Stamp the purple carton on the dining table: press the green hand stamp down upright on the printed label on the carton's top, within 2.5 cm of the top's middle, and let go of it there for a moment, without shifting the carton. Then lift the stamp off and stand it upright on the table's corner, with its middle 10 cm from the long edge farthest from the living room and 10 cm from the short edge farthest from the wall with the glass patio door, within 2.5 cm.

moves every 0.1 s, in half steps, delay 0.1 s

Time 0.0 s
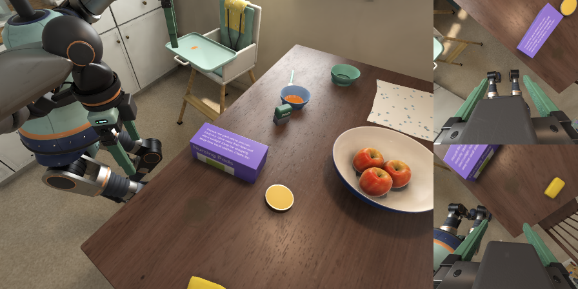C550 R451593323500600500513500401080e394550284 L467572408500600500514500401080e434541464

hold
R504516498502500495500
R510538493503498489500
R514548492504496486500
R515544499504496486500e520608482
R516536505502496487500e541630496
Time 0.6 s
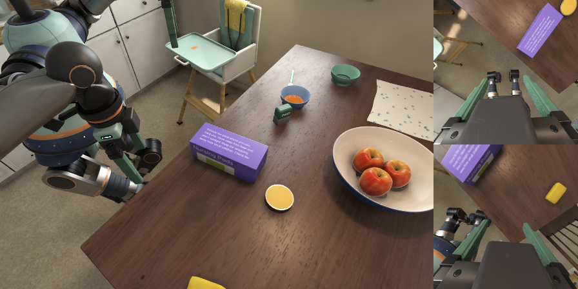C550 R453601322508600503514501401080e394562280 L467572408500600500514500401080e434541464

R519534506502496487500e543626509
R517536502502496487500e520596512
R526542511504496482500e499568510
R546550527505494472500e483550507
R560548540507492467500e480540506
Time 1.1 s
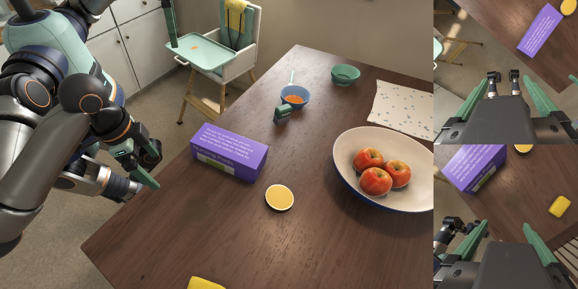C550 R460612325523597507519503402080e401591281 L467572408500600500514500401080e434541464

R562540548508490464500e489540508
R563530554510490463500
R565520558510490463500
R565510561510492463500
R565506565510492463500
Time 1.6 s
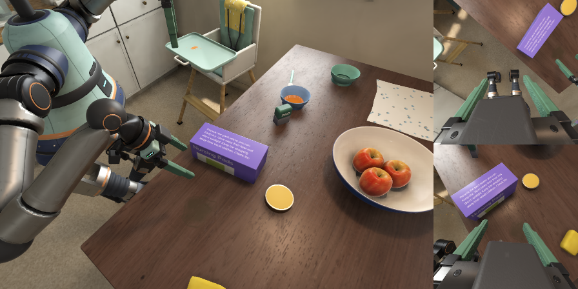C550 R479621340555582518528502404080e399602284 L467572408500600500514500401080e434541464

R565500570510490463500e522544524
R567494573511490465500e531558536
R572496579511490467500e542564548
R574498583509492470500e550562559
R578502585505494479500e566558571
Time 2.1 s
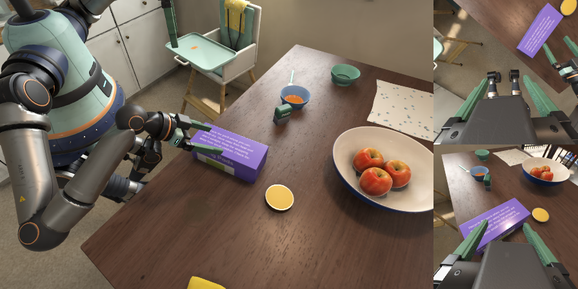C550 R497621360575559530537501407080e409617295 L467572408500600500514500401080e434541464

R576506582e580528568
R575510580501500497500e583510565
R575514580e580498564
R578518581e574490562
R580522577e569480560
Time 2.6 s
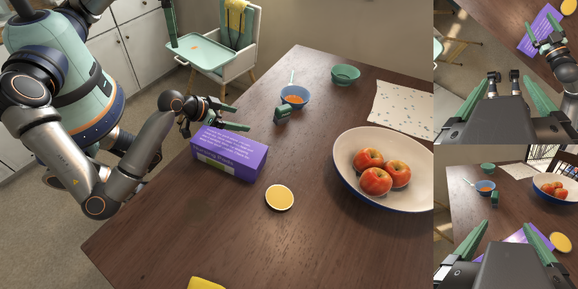C550 R515623380577556531537500407080e426621310 L467572408500600500514500401080e434541464

R577526575e564472559
R574526569e555470556
R565524558e548470551
R556522549e537478548
R542518536e525482539
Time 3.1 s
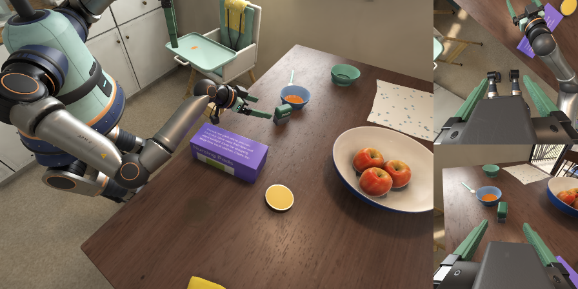C550 R534630399577556531538500407080e442614327 L467573408500600500514500401080e434541464

R529514525e520480525
R518508513e513482511
hold
hold
hold
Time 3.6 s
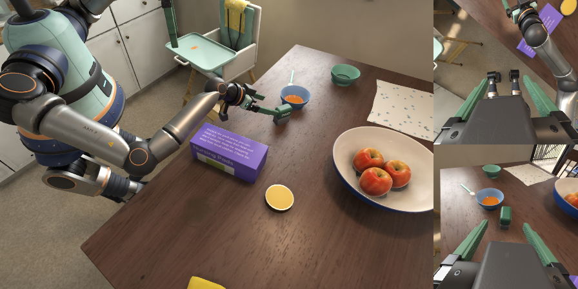C550 R540632404577556531538500407080e446610333 L467572408500600500514500401080e434541464

hold
R520516507
R541532517e515488533
R555546522500498500500e523478547
R562550521500498500492e525470559
R560548522e522470570
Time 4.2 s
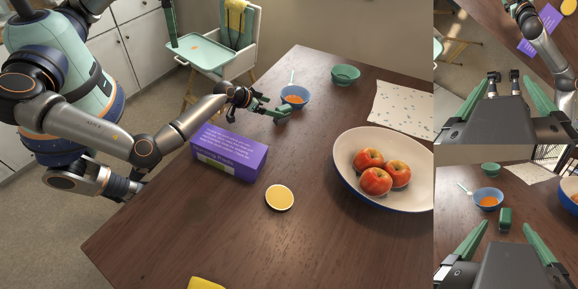C550 R547639407576556532538500408080e449608339 L467572408500600500514500401080e434541464

R553538522500500500488e518470576
R541528517e511476571
R531518511e505482563
R516508505e500490538
Re498496513
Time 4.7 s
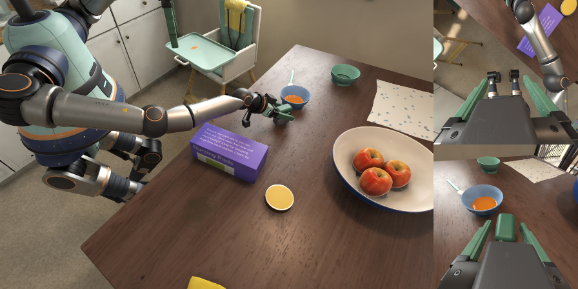C550 R560649412576556532539500408063e453601359 L467572408500600500514500401080e434541464

hold
R500502500500502500460
hold
hold
hold
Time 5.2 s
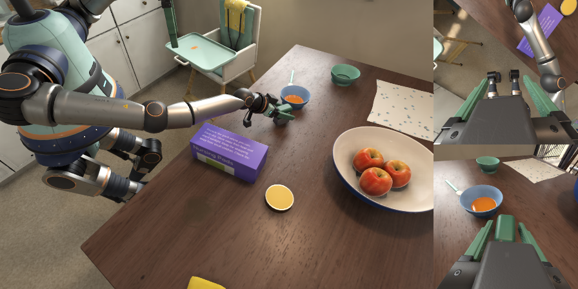C550 R561649412576556531538500407052e453601360 L467572408500600500514500401080e434541464

hold
hold
hold
hold
R500482500
R500464500
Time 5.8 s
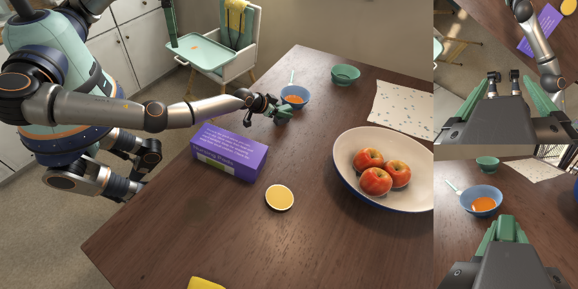C550 R561649412576556531538500407035e453601360 L467572408500600500514500401080e434541464

R499450498
R497446499
R499452498
R500464500
R500480500
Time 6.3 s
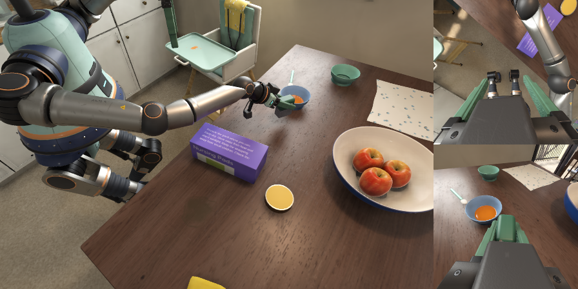C550 R560636412576556531538500407035e455596354 L467572408500600500514500401080e434541464

hold
hold
hold
R483494486
R465486469500498500500
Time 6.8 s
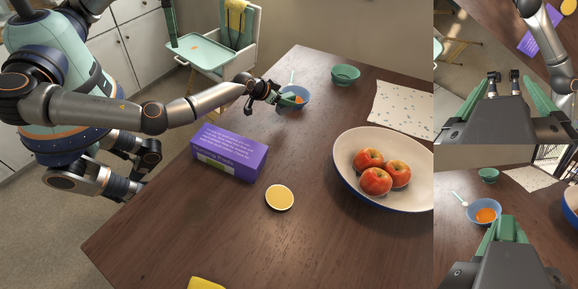C550 R559634411577556531538500407035e455596350 L467572408500600500514500401080e434541464

R447478452
R430474442500498500500
R423470437
R420468436
R419466439501498502500
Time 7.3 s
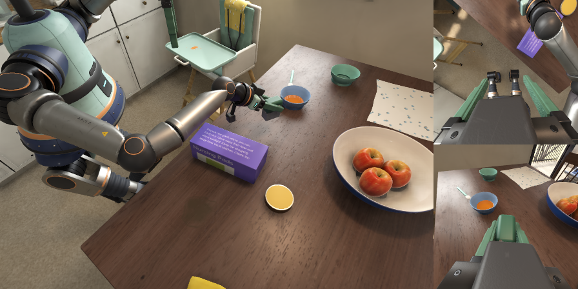C550 R543627397577556532539500408035e450598328 L467572408500600500514500401080e434541464

R420466441
R418466437500498500500
R420468436
R421472434498498501500
R423480437
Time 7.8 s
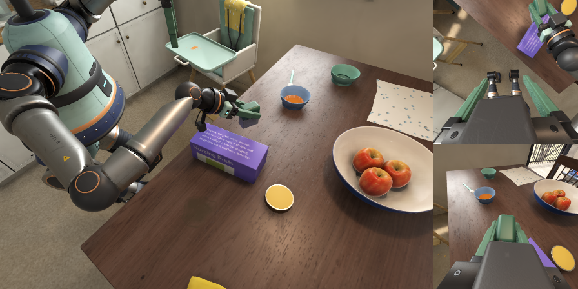C550 R522618380576555533540500408035e437594304 L467572408500600500514500401080e434541464

R432496446501498502500
R445512457
R465526473
R482530487
R493522495
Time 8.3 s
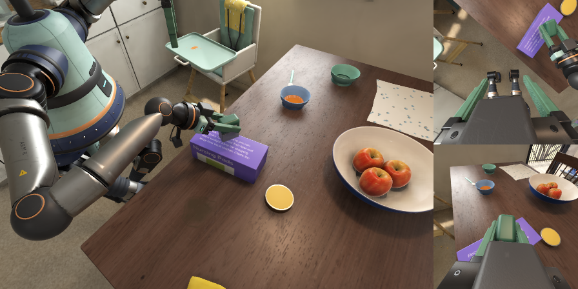C550 R507620368576556534541500409035e421589290 L467572408500600500514500401080e434541464

hold
hold
hold
R501512497
R501522497
R501526497
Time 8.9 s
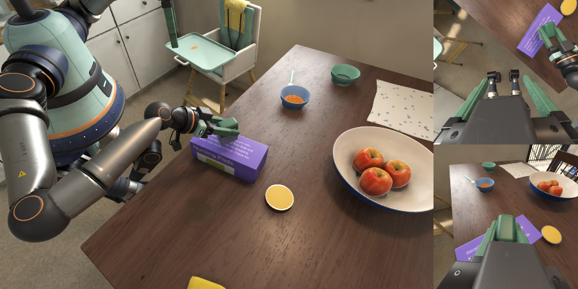C550 R507623368576556534541500409035e420590289 L467572408500600500514500401080e434541464

R500524500
R501520502
R501512502
R500510500
hold
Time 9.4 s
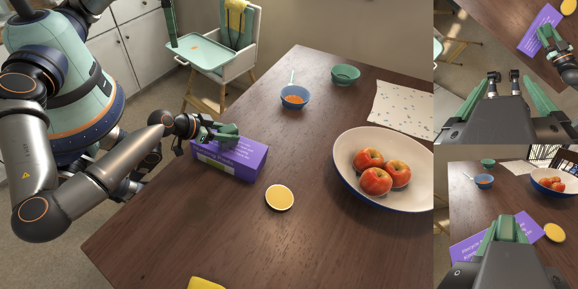C550 R507628368576556534541500409035e420592289 L466572408500600500514500401080e434541464

R500506500
R500502500500500500540
R500502500500500500540
R500502500500500500540
R500502500500500500540
R500502500500500500540
R500500500500500500540
R500498500500500500533
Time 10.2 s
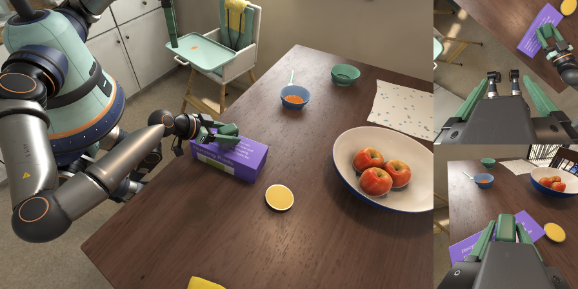C550 R507628368575556534541500409051e420592289 L467572408500600500514500401080e434541464

hold
hold
hold
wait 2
R500500500500500500460
R500500500500500500460
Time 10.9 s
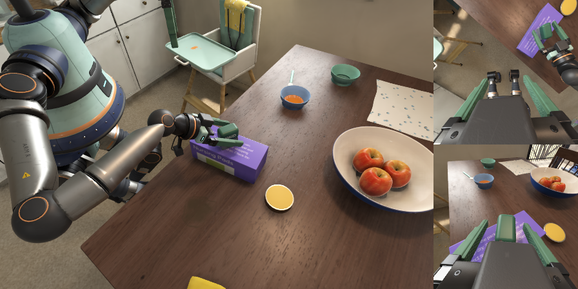C550 R507628368576556534541500409080e420592289 L467572408500600500514500401080e434541464

R500500500500500500460
R500500500500500500460
R500500500500500500465
hold
hold
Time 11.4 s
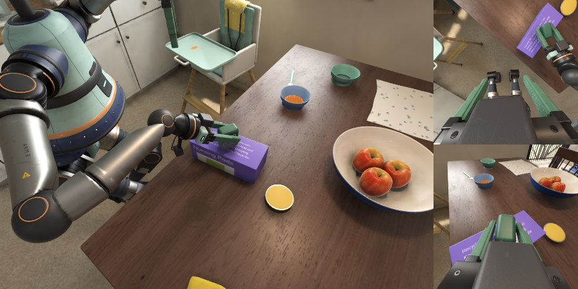C550 R507628368576556534541500409040e420592289 L467572408500600500514500401080e434541464

hold
R500492500
R500474500
R500456500
R497446499
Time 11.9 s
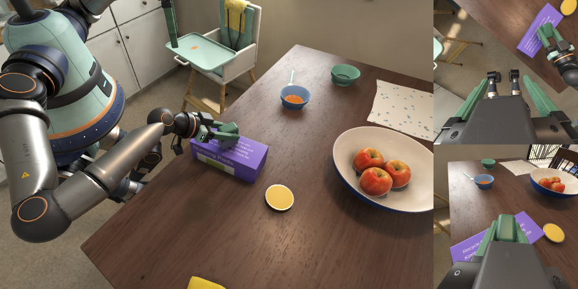C550 R507625368575556534541500409035e420591289 L467572408500600500514500401080e434541464

R499450498
R502460499
R501474502
R501488502
hold
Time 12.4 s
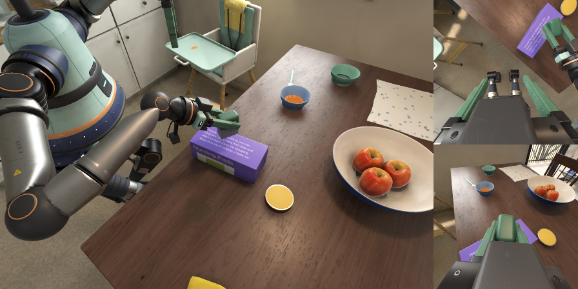C550 R507614368575556534541500409035e421587289 L467572408500600500514500401080e434541464

hold
hold
R482504483500498500500
R461510462
R444514446500496500500
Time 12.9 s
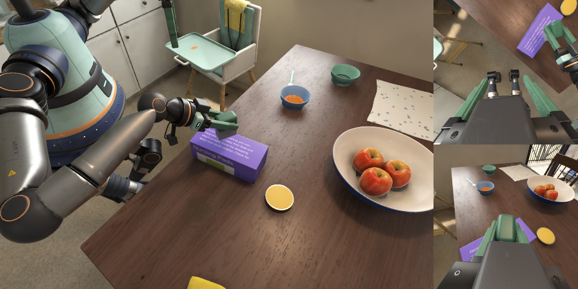C550 R505614365575556534542500409035e419587288 L467572408500600500514500401080e434541464

R433518439500494500500
R427520432500494500500
R424522432500494500500
R424524430500494500500
R422524431501492502500
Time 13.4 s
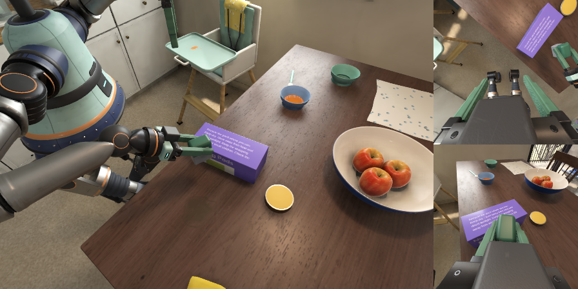C550 R486620347574556538546500411035e392573279 L467572408500600500514500401080e434541464

R429522436
R438518440500496500500
R438520440500494500500
R434522436500492500500e502392546
R424524432500492500500e501424540
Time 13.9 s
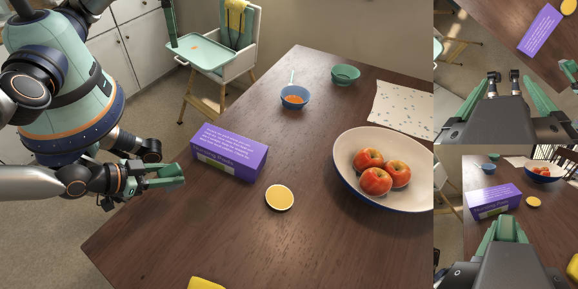C550 R467625329572556542550500414035e374547285 L467572408500600500514500401080e434541464

R417524431500492500500e500450530
R417526431500492500500
R422534431500494500500
R430542438501494502500
R439552446
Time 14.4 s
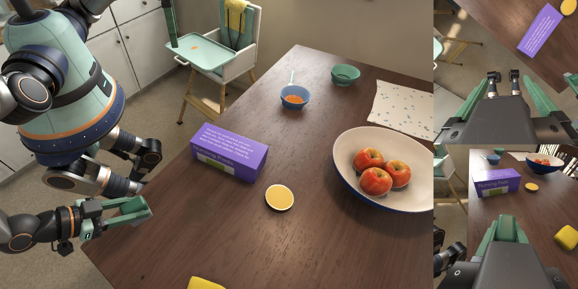C550 R446633310569556546556500417035e375535291 L467572408500600500514500401080e434541464

R450558459500496500500
R468556474
R483550484
R492538493
R496526497
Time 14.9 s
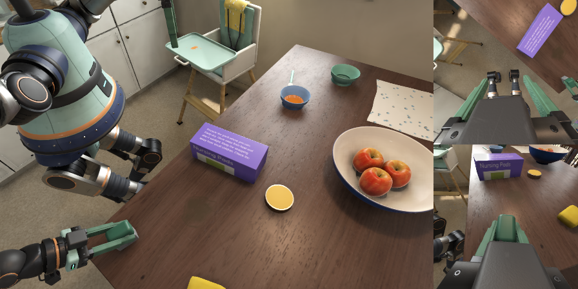C550 R436647302568556548558500419035e377545285 L467572408500600500514500401080e434541464

R499512498
hold
hold
R499504498500500500525
hold
hold
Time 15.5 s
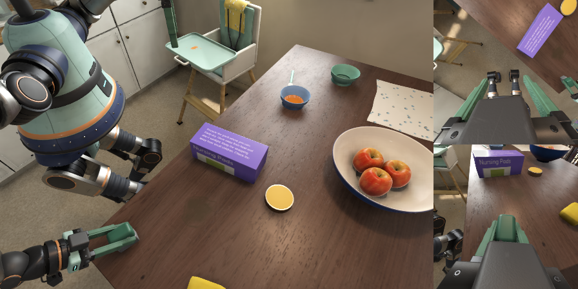C550 R436649301567556548558500418043e378548284 L467572408500600500514500401080e434541464

R501500502
hold
hold
R500498500500500500520
R493482495
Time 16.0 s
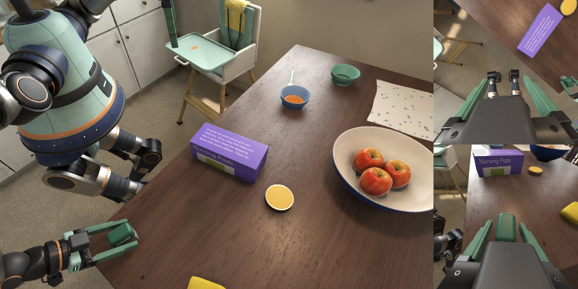C550 R436650302568556548558500418060e378548284 L467572408500600500514500401080e434541464

R483462486
R475438479
R470422478
R467420477
R469426476
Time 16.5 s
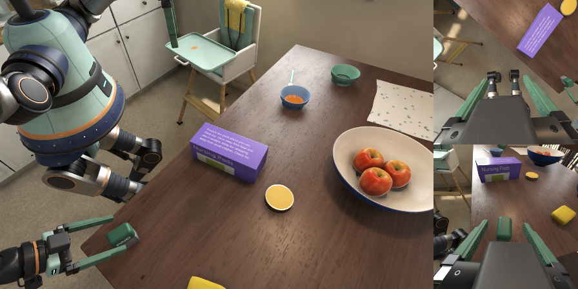C550 R431637298568556548558500418080e375537290 L467572408500600500514500401080e434541464

R475440479
R482456487
R490474494
hold
R499500498
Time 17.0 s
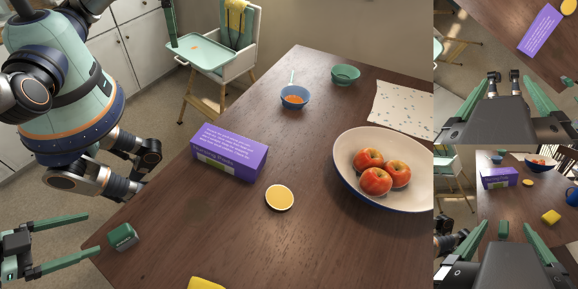C550 R425623293568556548558500418080e373527298 L467572408500600500514500401080e434541464

hold
hold
hold
hold
hold
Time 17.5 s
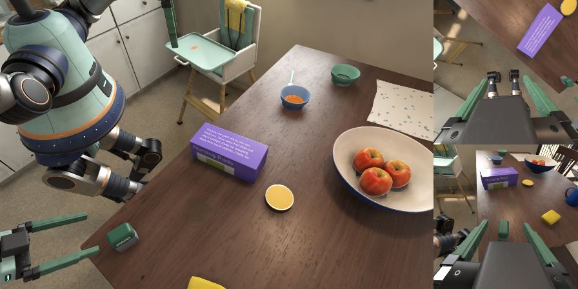C550 R425623293568556548558500418080e373527298 L467572408500600500514500401080e434541464

hold
hold
hold
hold
hold
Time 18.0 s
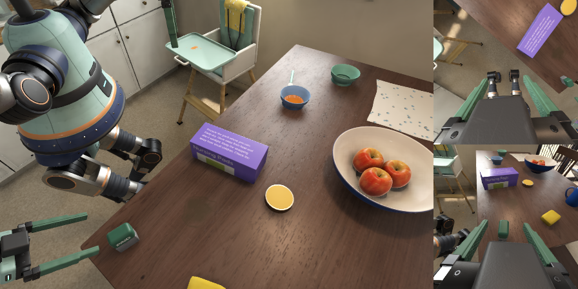C550 R425623293568556548558500418080e373527298 L467572408500600500514500401080e434541464

done
